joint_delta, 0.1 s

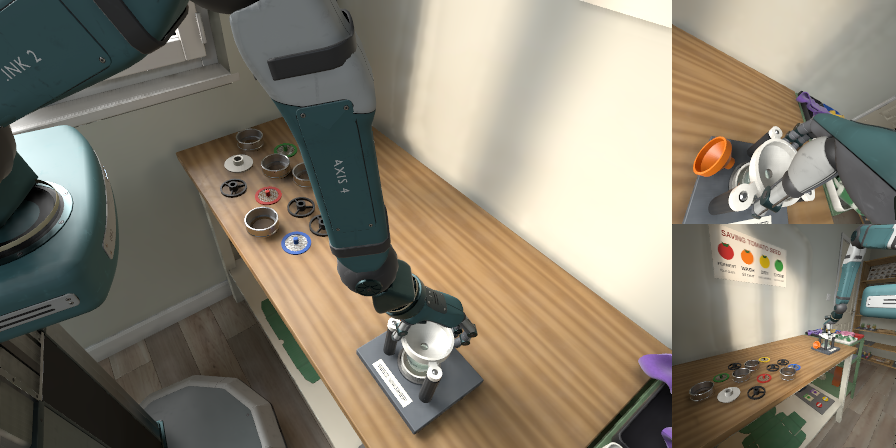R joints 26 55 113 -25 0, 536 -217 122, 0 0 -100, 90 -44 0, 80, tips 15 -3 126, 21 92 126, 4 93 125. Torso joints 823. Camera 259 -436 718, 30 62 -72, 90 -43 0

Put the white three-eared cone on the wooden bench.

R500494503503500485t500508502i500493501m500497500
